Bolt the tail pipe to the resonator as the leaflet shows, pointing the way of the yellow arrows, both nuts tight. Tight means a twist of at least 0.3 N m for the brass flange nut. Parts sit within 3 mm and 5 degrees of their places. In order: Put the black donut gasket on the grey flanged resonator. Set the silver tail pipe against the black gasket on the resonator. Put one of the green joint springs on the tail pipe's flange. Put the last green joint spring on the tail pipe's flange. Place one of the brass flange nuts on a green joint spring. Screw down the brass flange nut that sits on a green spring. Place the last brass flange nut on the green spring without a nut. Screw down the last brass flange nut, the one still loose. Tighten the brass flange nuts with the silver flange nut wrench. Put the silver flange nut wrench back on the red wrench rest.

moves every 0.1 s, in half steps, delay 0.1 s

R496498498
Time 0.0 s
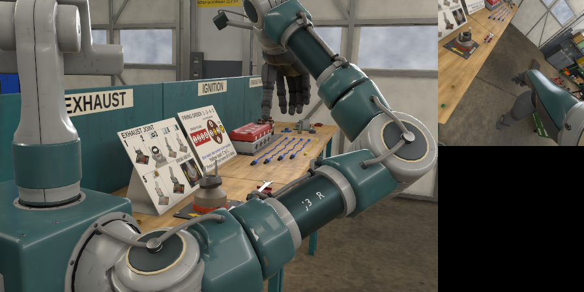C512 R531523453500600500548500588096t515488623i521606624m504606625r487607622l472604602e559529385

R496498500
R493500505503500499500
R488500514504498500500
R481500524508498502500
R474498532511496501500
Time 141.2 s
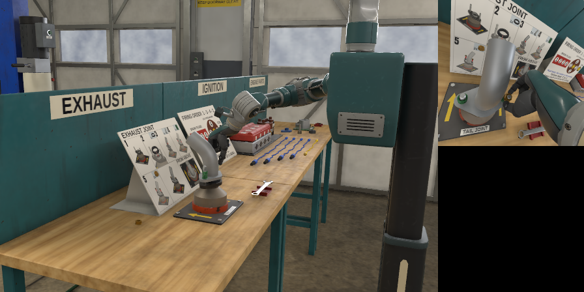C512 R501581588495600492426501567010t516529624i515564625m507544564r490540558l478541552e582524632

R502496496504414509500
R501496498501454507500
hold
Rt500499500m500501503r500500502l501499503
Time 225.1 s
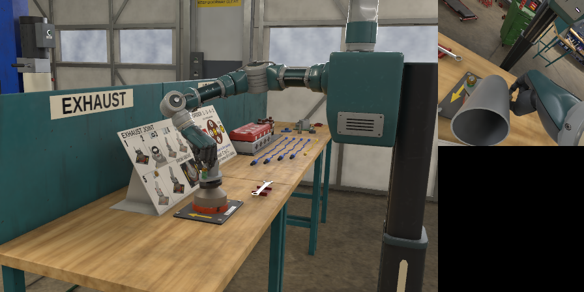C512 R491581565501600510587504451002t512535623i520559624m506544566r490542559l479541553e535510602

Rt509526489i500480491m500501498r500501498l500501498
Rt507524490i504481492m500501498
R500500496499498502500t507521492i503485494
R500500496t505518494i501488496m500500499
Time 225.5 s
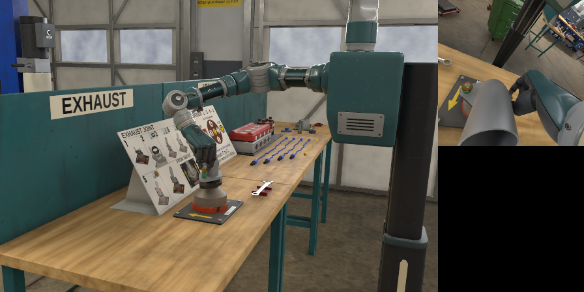C512 R491581565502599510582504443003t515535624i518559624m507545564r490543557l478542551e537511604

Rt503512496i500492497
R500500496502496501500t500503499i500498499
R500502496500482500500t499500500i501500500m500500501
R499502497500448496500t499499500i500501500
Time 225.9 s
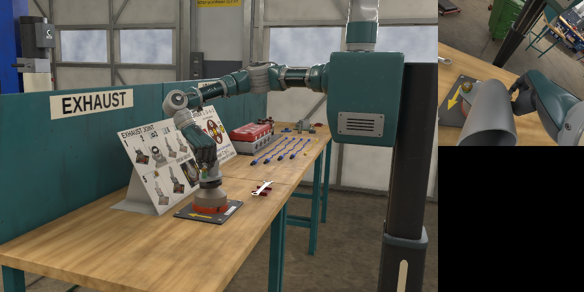C512 R491581564501600510583504445005t515533624i517561624m507545563r490543557l478542551e537511604

R499500497499414493500t499499500i500501500
R500500496500396491500t500498500e462486444
R501500498501392489500t500498500i501501500
R503498499501392489500
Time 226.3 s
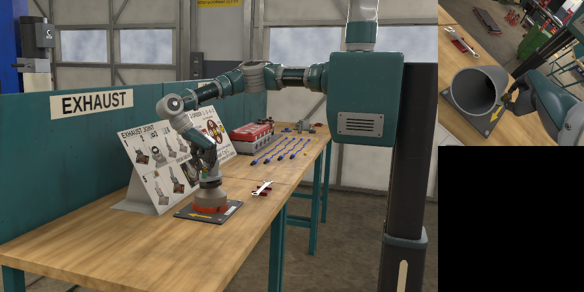C512 R491581564501600509600499500008t514531624i517564625m507545564r490543557l478542551e531510597

R502498501500406491500i501499499
R501498498501442494500
Rt500499500r500500501
hold
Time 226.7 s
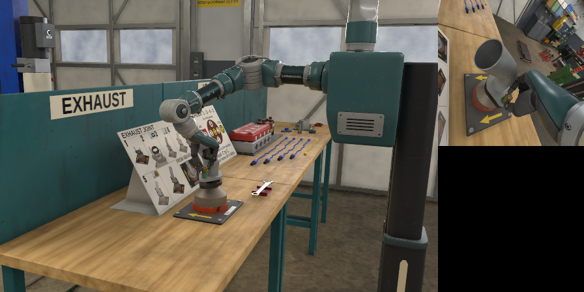C512 R491581564501600509586494550009t514530624i518564624m507545564r490543557l478542551e528506591

hold
hold
Rt501501500i497505502m500499506r500498505l500498505
Rt501504500i497501502m500498510r500497509l501497508
R504500497r500498508
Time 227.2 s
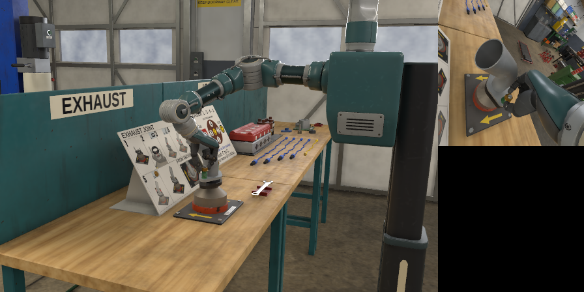C512 R491581564501600510586494550011t515530624i516566625m507544567r490541560l478541553e528506591

Ri500495500
Rt500502499i500496499
Rt500507498i501492498m500501499r500500499l500500499
Ri501494498m500500497r500500497l500501498
R502500496501530503500t500508498i501494498l500500498
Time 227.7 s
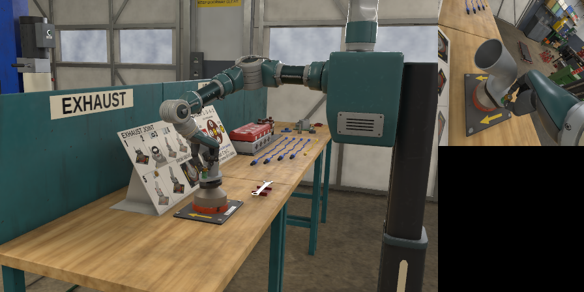C512 R491581564501600510586494550005t515533624i515562625m507543573r490540566l479539559e528506591

R502500496501570507500m500500497r500500497l500501498
R501500498502598510500r500501498
R503498499501606512500t502509498i500493498m500500498r500501498l500501498
R502498496501608512500t505510498i501492498m500500498r500501498
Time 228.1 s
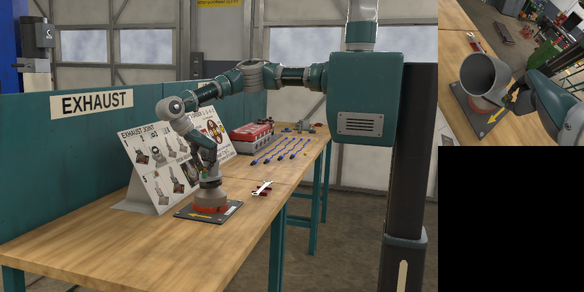C512 R491581565501599510600499504004t512534624i516562625m507544570r490541562l479540556e530509594

R503498495501606512500t506511497i501491497m500500498
R503498495501578507500t506512496i501490497r500500498l500500499
Rt506514496i501489497m500500498e515496519
R500498496499508502500t506516495i501489497r500501498l500500499
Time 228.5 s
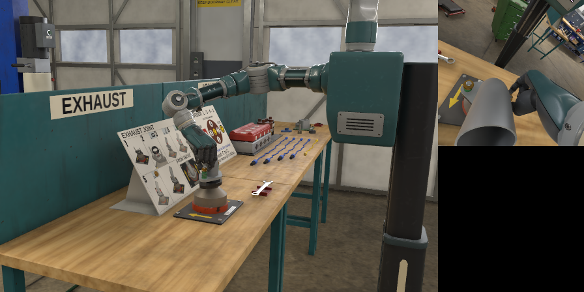C512 R491581565501599510583505445005t512533624i516561625m507544568r490541560l478540555e537511604

Rt507517494i501488496
Rt507518494i502486495m500501499l501501499
R502500496500500500500t504512496i501491497l500500499
R500500496500498500500t500503500i500498500m500500501l500500501
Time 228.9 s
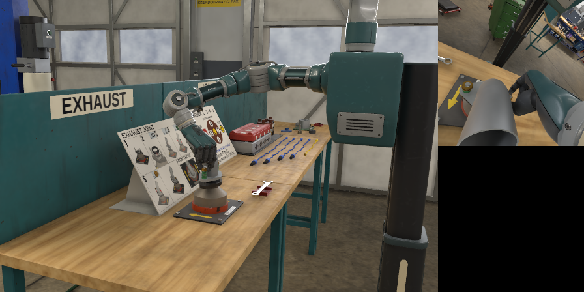C512 R491581565501600510583505444004t513534624i516561625m507544566r490542559l479541554e537510605

R500500496501484498500t500499500i500501500m500499501r500499501l500499501
R502500496500448496500t500498500i500502500l500500501
R502500496500414491500t500498500i500502500
R500500496501398489500t500498500i500503500
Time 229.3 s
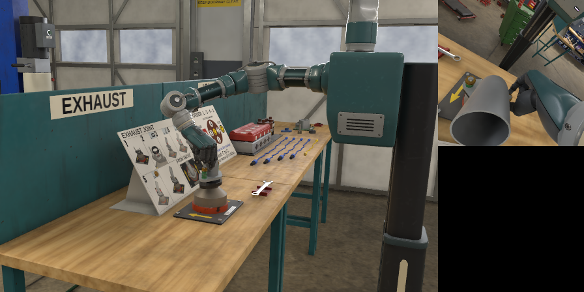C512 R491581564501600509593503464007t513531624i516563625m507544567r490541560l478540554e535510602

R502498496501394489500t500498500i500503500
R503498499499392488500
R502498501500404491500t500497500m500500501r500500501
R501500498501442494500t501497500i499499500m500500504r500500502l501499502
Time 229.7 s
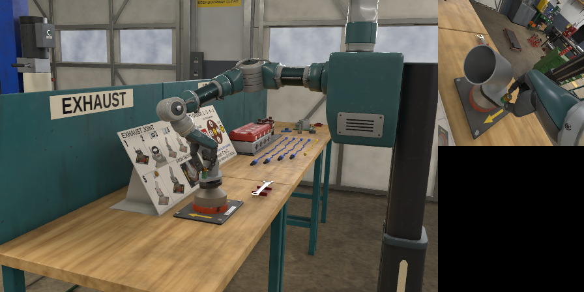C512 R491581564501600509593496536011t513530624i516566625m507543567r490541560l478541554e529508593

Ri499499500m500500505r500500503l501498503
Rt502499500i499500500m499500505r500501503l501499504
Rm499500502r500500502l500499502
Rt501502500m499500503r500499503l500500502
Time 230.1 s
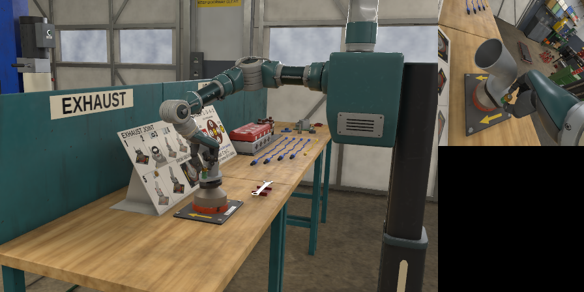C512 R491581564501600510586494551013t514527624i516566625m506543572r490541563l479539558e528507591

Rt501506500i500497500
hold
Rt500504500i500496500
Ri500496500
Rt501510497i501491498m500500499
Rt503525490i504478491m500500497r500500497l500501498
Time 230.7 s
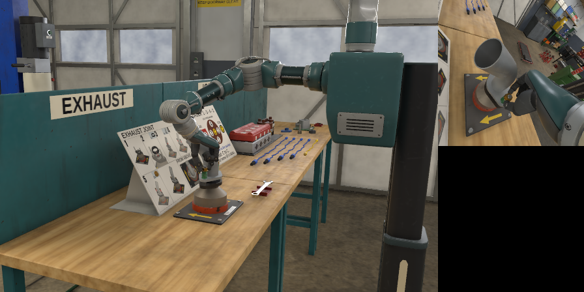C512 R491581564501600510586494550007t515532625i516563626m506543574r490540565l479539559e528507591

Rt503529487i504474488l501500497
Rt503523491i503478491m500500497l501501497
R503498499501522503500t503515495i499486495m501500497r500500497l501501498
R503498499502554505500t503509497i497491497m501500497l501501498
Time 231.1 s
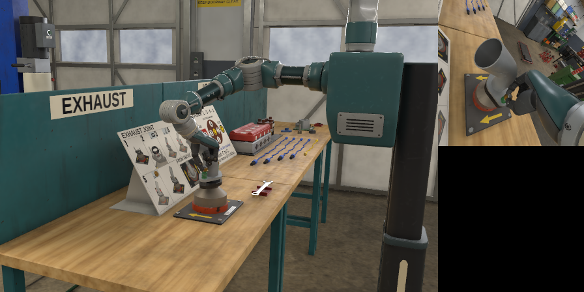C512 R491581564501599510587494550000t513539622i519558624m506543571r490540563l479540556e528507591

R505500496501574507500t505512496i500489496m500500497r500500497l500500498e508512515
R503500495500580509500m500500497r500500497l500500498
R503500495500582509500m500500497l500500498
R501500494500582509500m500500497r500501497l500500498
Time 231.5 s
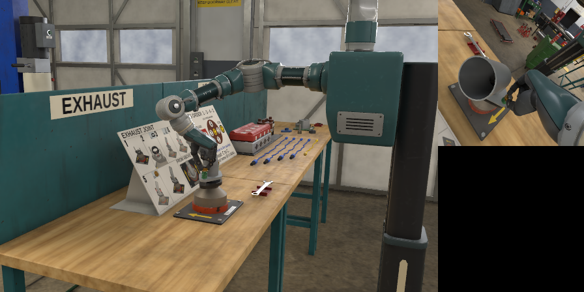C512 R491581565501599511600499502000t510536623i517558624m506543567r491540559l479540554e530509594

R502500492499560506500
Ri500490496m500501498r499501498l500501498
R500500491499508502500t509513496i500491497m500501498r499501499
Ri500491497
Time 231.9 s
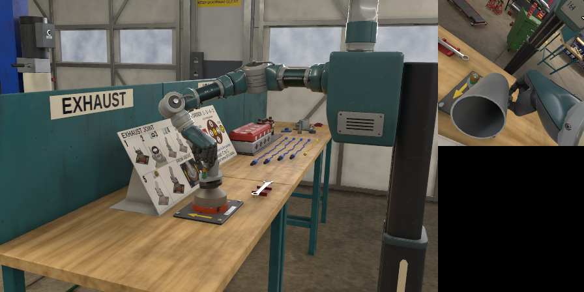C512 R491581565501599510595502469002t509535623i517560624m507544564r490541557l479541552e533510600

R501500494t509515496i502488496m500501499r500502499l500501499
R501500498500500500500m500501499
Rt507516495
hold
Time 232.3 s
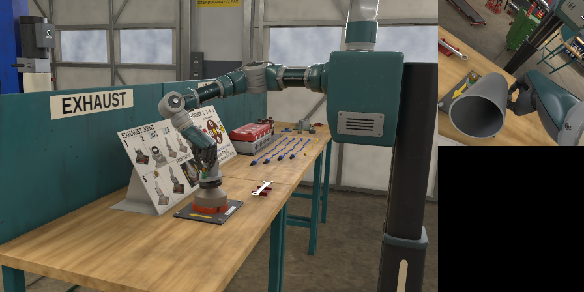C512 R491581565501599510595502468004t511534624i517561625m507545563r490543556l478542551e533510600

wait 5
Rt506513496i500489496
Rt503505499i500495499
R502500496t500499500i500501500
hold
Rt500498500i500502500
Rt501498500i500502500
Rt501496500i501504500
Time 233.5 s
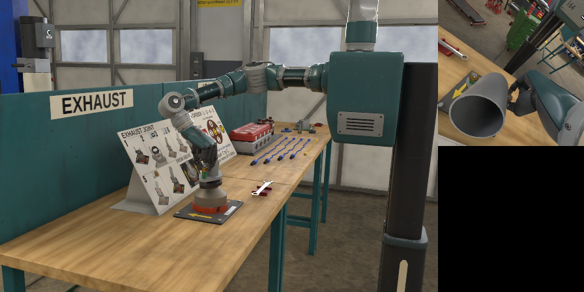C512 R491581565501599510595502468007t510533624i517563625m507545563r490543556l478542550e533510600

hold
Rt501496500i499502500m500499503r500499502l500499501
Rt503497500i498500500m500499506r500497503l501498505
Rr500498506l500498504
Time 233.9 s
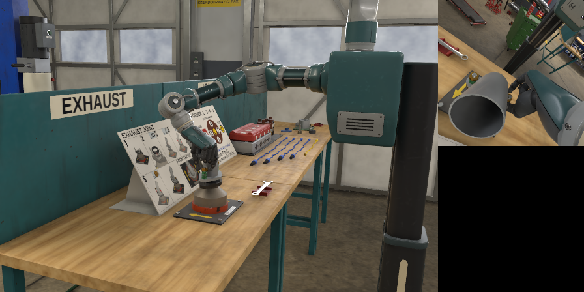C512 R491581565501599510595502468012t511529624i518567625m507545563r490543556l478542551e533511600

Rt503499500i498500500m500500506r500499504l501498504
Ri499501500m500500506r500500503l500499504
Rm500500502r500500502
Rm500500502r500500502l500501503
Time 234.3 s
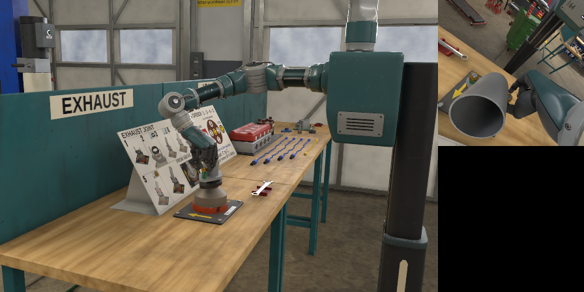C512 R491581565501599510595502468014t514527624i516566625m507544570r490541561l478539555e534511600

Rm500500502r500500502l501500502
Rr500500502
Rr500500502
R502496496r500500502
R502484496
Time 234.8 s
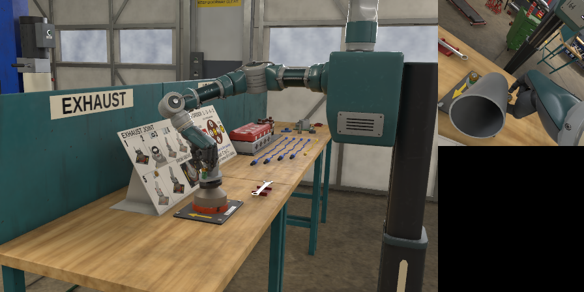C512 R491581565501599510595502468014t514527624i515567625m507544574r490540565l479539559e534511600

R502472496
R502466496
R502472496
R502484496
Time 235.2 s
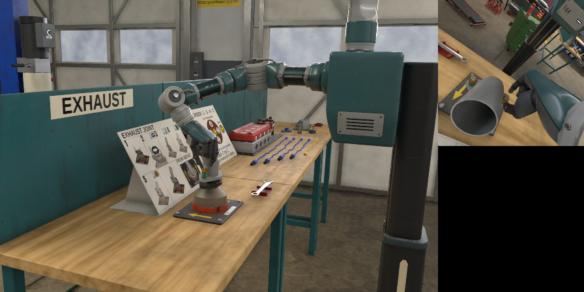C512 R491576564501599510595502468014t514527624i515567625m507544574r490540566l479539559e534508600

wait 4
Rt501499501i500501501
Rt500493502i500509502m499500508
Rt500480502i500522502m498505527
Rt500469500i506531500m497536547
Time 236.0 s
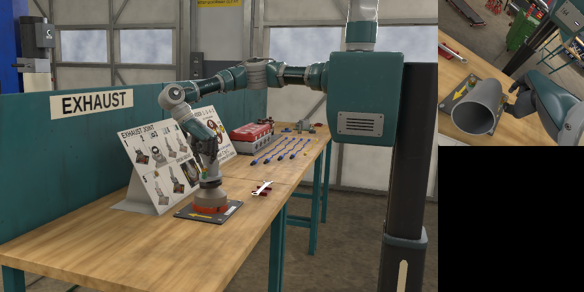C512 R491575564501599510595502468017t515525625i515570626m506544575r490540566l479539559e534507601

Rt501468497i506527497m497559542
Ri507518497m501556524
Ri504507498m503530504
Rm503512499
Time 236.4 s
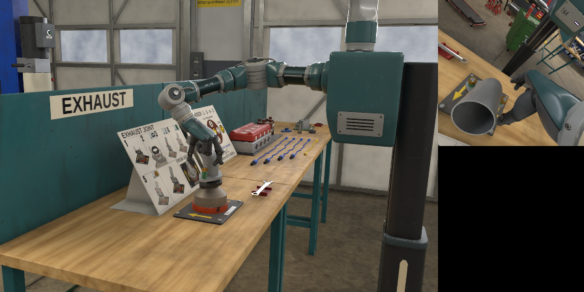C512 R491575564501599510595502468092t515491624i521601626m503595626r490540566l479539559e534507601

hold
hold
hold
hold
hold
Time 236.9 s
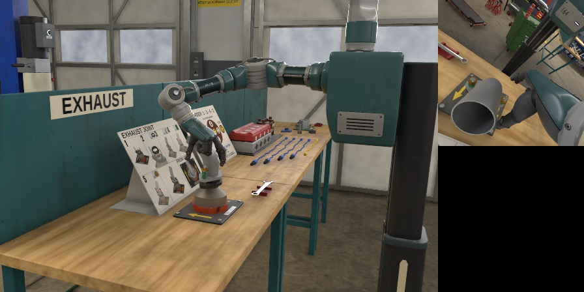C512 R491575564501599510595502468096t515488623i524606624m506606625r490540566l479539559e534507601

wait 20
R515480490t500511501i500495501m500494500
R533462484t500517501i500489501m500488500
R567448488497500501500t500516501i500488500m500487500
R595448500t499514500i500489499m500487500
R615458522496502498500t499514500i500489500m500487500
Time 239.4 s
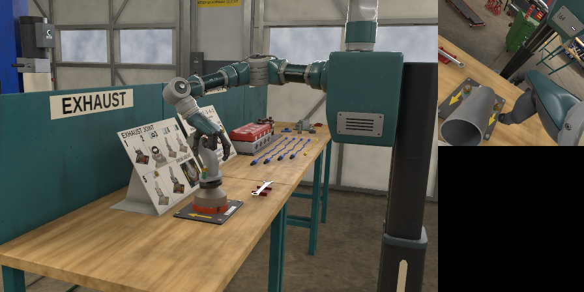C512 R497569562501600510595502468078t516503624i523595626m506596625r490540566l479539559e538504605

R623472537495502497500t500514500i500486500m500488500
R625488550495504497500t500506500i500486500m500488500
R622500560496502495500t500503500i500489500m500489500
R616518572496502495500t500502500i500495500m500495500e621508566
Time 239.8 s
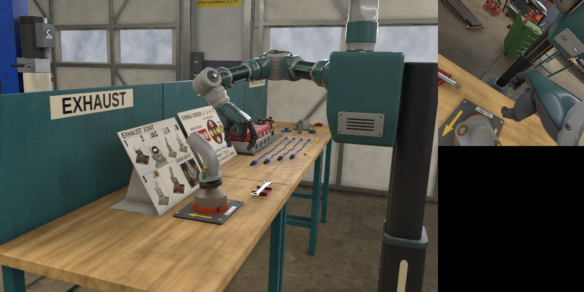C512 R521563569501600506594501467048t515517624i523580625m506581625r490540566l479539559e556500621

R603532584496502495500i500497500m500496500
R584548594495504497500t500503500
R563562599495504497500t501507499i500496499m500495499r500500499
R541572603t500501500i500499500m500499500r500500501
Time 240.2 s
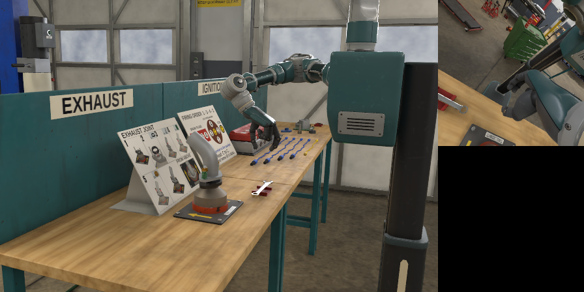C512 R542568586502600503594499465040t515519624i523574625m506574625r490540566l479539559e580503633

R522580604497500496500t500508499i500496500m500496499r500500499
R507584603497500496500t500498501i500502501m500502501r500500501e525524504
R498586603498502499500e504522500
R493582598500502500500e492522498
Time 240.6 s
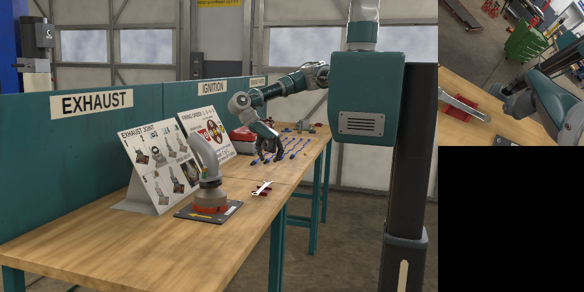C512 R547584607505600499593495464032t515525624i523571625m506571624r490540565l479539559e591510636

R495574588500500500500t500498500e486522497
R497558566500500500500
R498538546
R500518522
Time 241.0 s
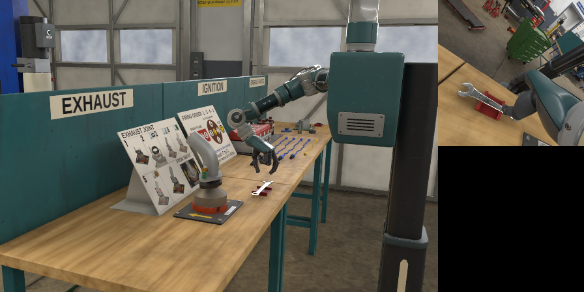C512 R546599625505600498593494463038t515521624i523573626m506574625r490540566l479539559e589514635

hold
hold
hold
hold
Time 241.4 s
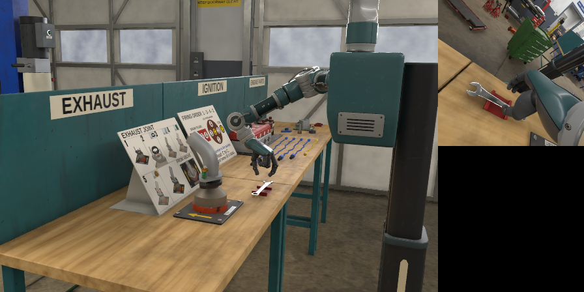C512 R546602628505600498593495463038t515520624i523573626m506574625r490540566l479539559e588515635

hold
R496498498
hold
hold
hold
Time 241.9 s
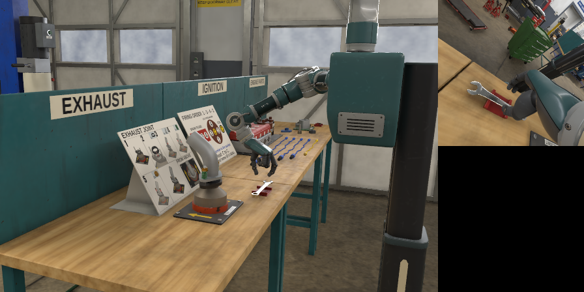C512 R545602629505600498593495463038t515520624i523573626m506574625r490540566l479539559e588515635

R503522495500498500500
R503544490
R501556489500498500500
R498550490500498500500
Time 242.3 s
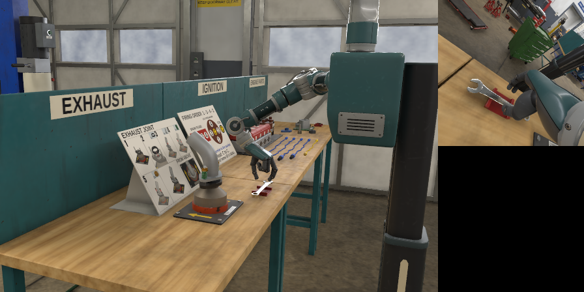C512 R546608628505600498593495464038t515520624i523574626m506574625r490540566l479539559e586517634

R501542494
R503534495
R502520496
hold
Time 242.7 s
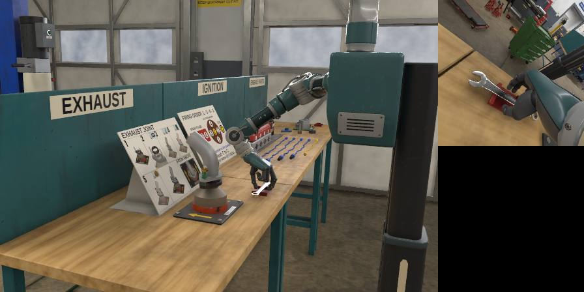C512 R545616627505600498593494465038t515520624i523574626m506574625r490540566l479539559e583521633

hold
hold
R500496500t500505500i500495500m500495500
R499496502
Rt500505500i500494500m500495500
